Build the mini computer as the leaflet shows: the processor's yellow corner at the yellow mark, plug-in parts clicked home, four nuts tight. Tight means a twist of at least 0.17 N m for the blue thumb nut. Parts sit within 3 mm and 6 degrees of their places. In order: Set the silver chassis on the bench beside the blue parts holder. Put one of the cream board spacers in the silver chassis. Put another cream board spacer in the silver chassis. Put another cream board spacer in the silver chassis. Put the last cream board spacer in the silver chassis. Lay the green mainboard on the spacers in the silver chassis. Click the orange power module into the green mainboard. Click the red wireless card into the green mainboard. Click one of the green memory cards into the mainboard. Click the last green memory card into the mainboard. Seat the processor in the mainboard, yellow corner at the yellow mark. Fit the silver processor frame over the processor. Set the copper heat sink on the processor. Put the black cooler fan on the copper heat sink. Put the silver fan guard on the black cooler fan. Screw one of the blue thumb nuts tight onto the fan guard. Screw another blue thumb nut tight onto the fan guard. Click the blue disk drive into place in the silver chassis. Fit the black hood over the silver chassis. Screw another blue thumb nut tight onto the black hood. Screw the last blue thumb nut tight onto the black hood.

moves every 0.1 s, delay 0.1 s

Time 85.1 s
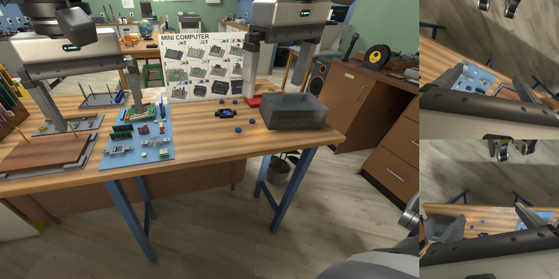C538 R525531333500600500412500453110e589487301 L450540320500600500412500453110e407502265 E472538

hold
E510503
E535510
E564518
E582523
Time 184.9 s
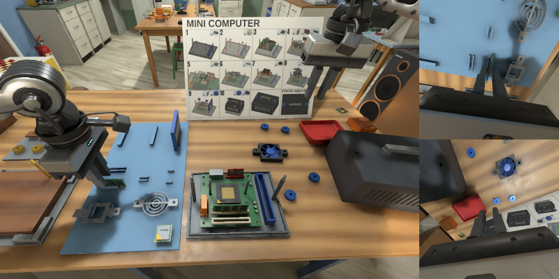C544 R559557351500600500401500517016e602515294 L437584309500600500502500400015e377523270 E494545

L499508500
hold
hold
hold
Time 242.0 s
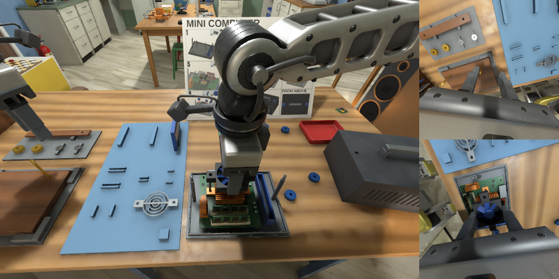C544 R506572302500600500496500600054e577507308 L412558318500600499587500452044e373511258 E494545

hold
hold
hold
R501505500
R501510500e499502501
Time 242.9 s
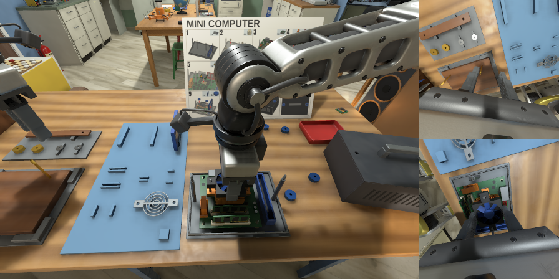C544 R506578302500600500497500600054e576509309 L412558318500600499587500452044e374512258 E494545

R501503501500500499505
R500500500500500500500
R500491499
R498482499
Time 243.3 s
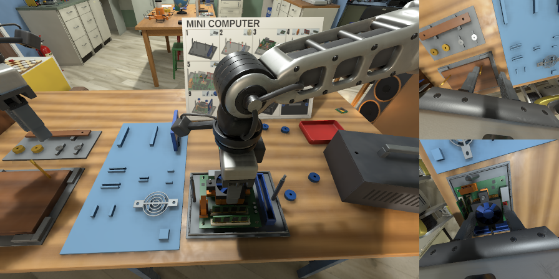C544 R506579303501600500497500600059e576510309 L412558318500600499587500452044e373511258 E494545

R491478498
R481480497500500500506
R467491496
R455503495
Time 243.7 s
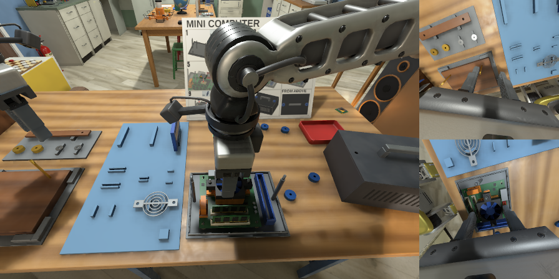C544 R502571302501600501497499600066e573506309 L412558318500600499587500452044e373511258 E494545

R451510495
R453512495500500501500e452504505
R457514495e456505502
R461515495500499501500
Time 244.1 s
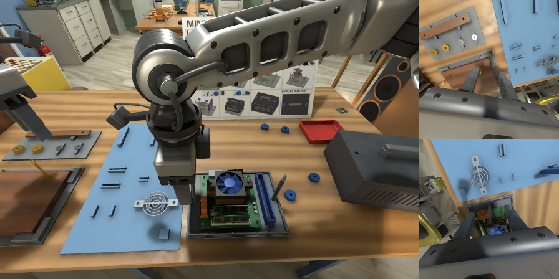C544 R483573300501600500497500600065e552507313 L412558318500600499587500452044e373511258 E494545

R469517497
R478518498
R487517498
R494514499
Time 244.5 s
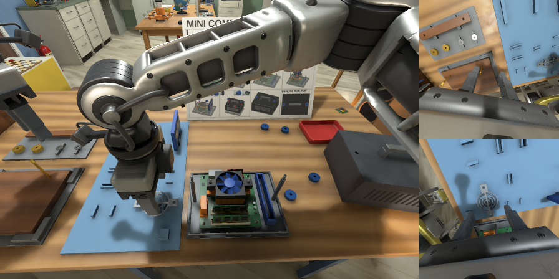C544 R469581298500600500496500600065e538511313 L412558318500600499587500452044e374511258 E494545

R499508500
hold
R500500500
hold
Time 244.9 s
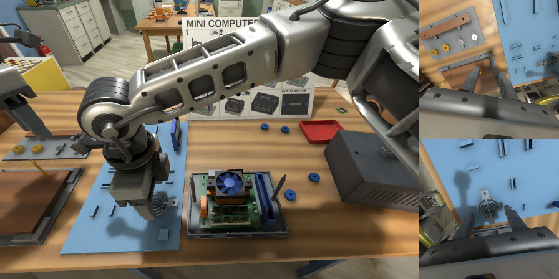C544 R467584298500600500496500600065e536513313 L412558318500600499587500452044e373511258 E494545

hold
R500503500
R500507499
R500509499
R499509500
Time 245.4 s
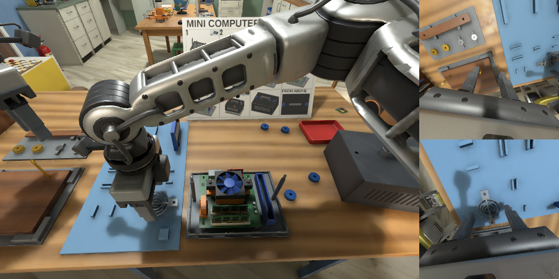C544 R467586298500600500496500600065e536513313 L412558318500600499587500452044e373511258 E494545

R499507500
R500505500
hold
R500501500
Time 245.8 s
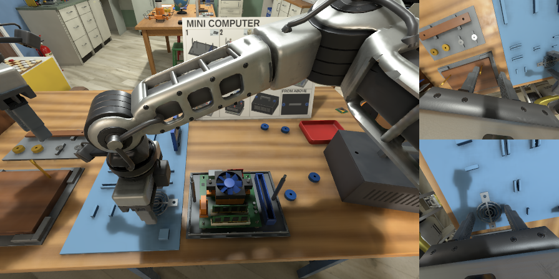C544 R467589297500600500496500600065e535515313 L412558318500600499587500452044e373511258 E494545

R500500500500500500460
R500500500500500500460
R500500500500500500460
R500500500500500500490
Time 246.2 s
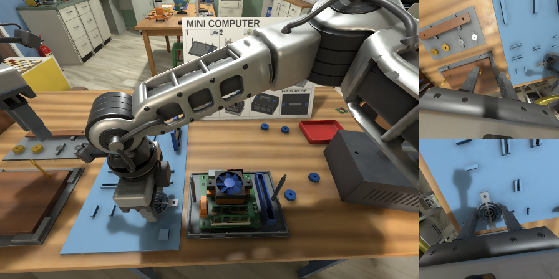C544 R467589297500600500496500600053e535515313 L412558318500600499587500452044e373511258 E494545

R500500500500500500490
R500500500500500500490
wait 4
R500490500
R500478500
R502465501
R505456501
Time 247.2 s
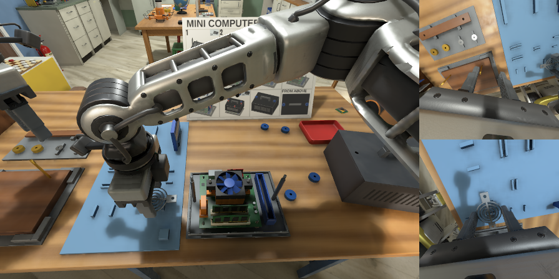C544 R467583297500600500496500600053e536513313 L412558318500600499587500452044e373511258 E494545

R510451502
R517451503
R529459503
R541470503
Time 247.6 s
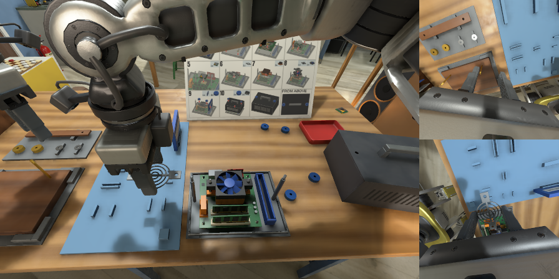C544 R473562299499600500496499600053e542504311 L412558318500600499587500452044e373511258 E494545

R549487505e549493496
R552502506499501499500
R549515507
R543523507
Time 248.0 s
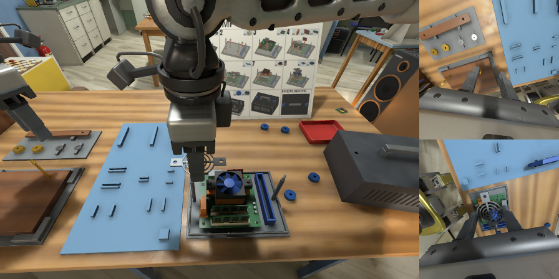C544 R493558301500600500497500600053e562501310 L412558318500600500587500452044e373511258 E494545

R532526505
R520527503
R509521502
R502514501
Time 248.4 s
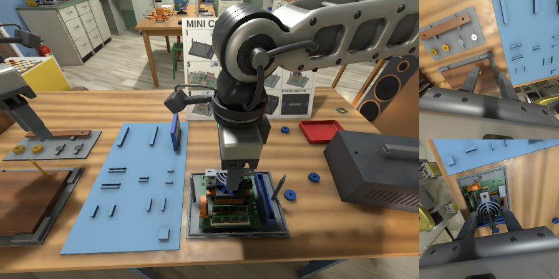C544 R505569303500600499496501600053e577508308 L412558318500600499587500452044e373512258 E494545

R500507500
hold
hold
R500500500
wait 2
R499501499501501500500
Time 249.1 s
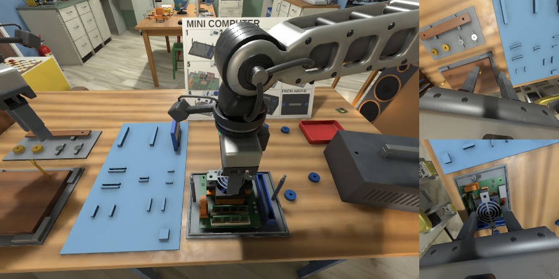C544 R506572303500600500497500600053e577510309 L412558318500600499587500452044e373512258 E494545

hold
R499503499
R499504499
R500505499
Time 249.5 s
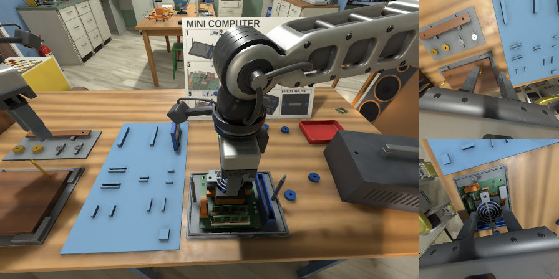C544 R505573302500600501497499600053e576510309 L412558318500600499587500452044e373511258 E494545

R500505500
hold
R500501500
hold
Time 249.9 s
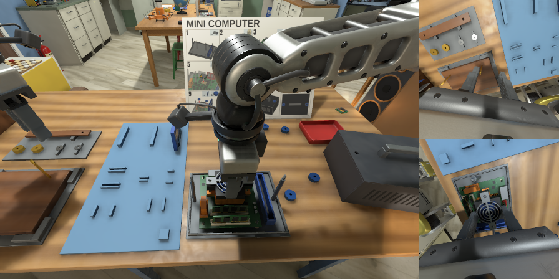C544 R505574302500600501497499600053e576511310 L412558318500600499587500452044e373511258 E494545

hold
R500503500
R500506500
R500506500
R500505500500500501514
R500503499500500500505
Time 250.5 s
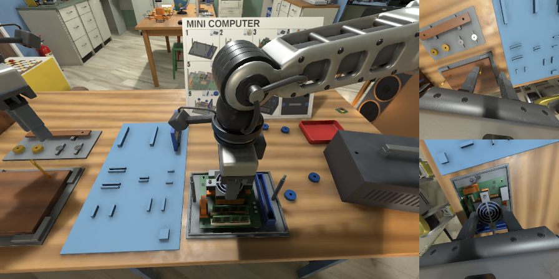C544 R505576302500600501497499600053e576512310 L412558318500600499587500452044e373511258 E494545

R500502499500500500500
R500500500
R501498500
R504490500500499500500
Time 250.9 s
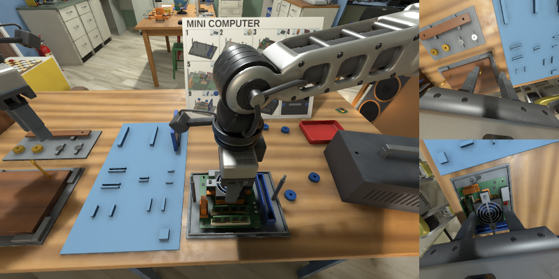C544 R505577302500600501498499600058e576512310 L412558318500600499587500452044e373511258 E494545

R509481501500498500479
R521475501500496500500e523488486
R533473501500493500500
R543474501500491500500
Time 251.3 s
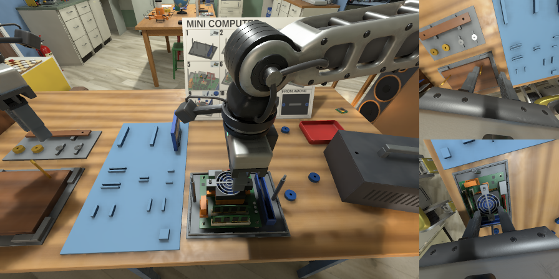C544 R510570302500600501494499600037e582509307 L412558318500600499587500452044e374511258 E494545

R548480502499490500500
R549494502499489499500
R547511501500490499500
R536530499500492499500
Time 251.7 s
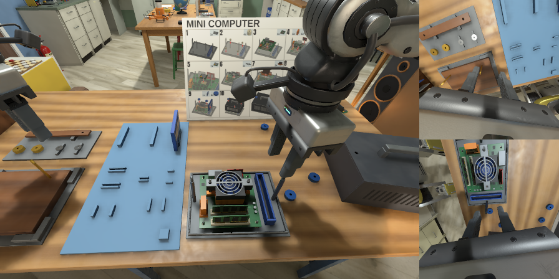C544 R529562303499600500480499598037e601511294 L412558318500600499587500452044e373512258 E494545

R523542499499495500500e519521482
R512542500
R505535501500499499500
R501526500
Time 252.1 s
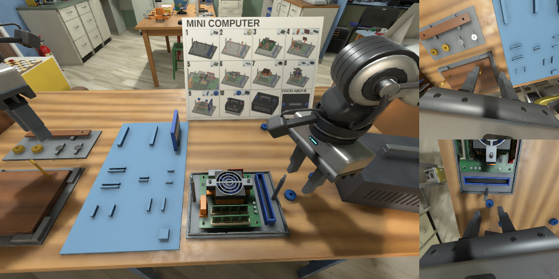C544 R540577303499600500472500596037e611520286 L412558318500600499587500452044e373511258 E494545

R500518501
R500509501
hold
hold
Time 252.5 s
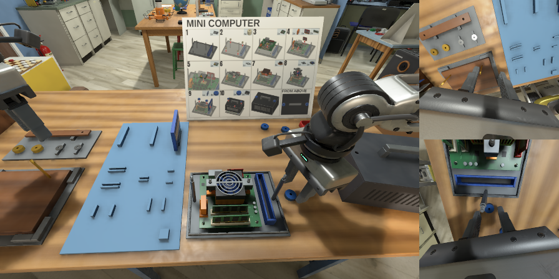C544 R541585303500600500471500596037e610524287 L412558318500600499587500452044e373511258 E494545

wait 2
R500504500
R500508499
R500512499
R500513500
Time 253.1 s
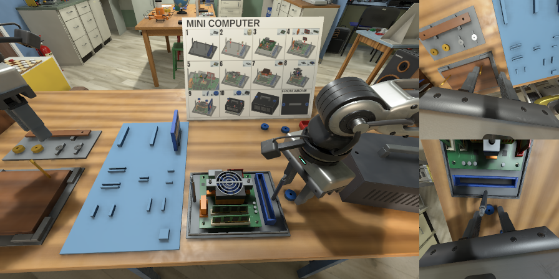C544 R541588303500600500472500596037e610524287 L412558318500600499587500452044e373511258 E494545

R500510500
R500507500
hold
hold
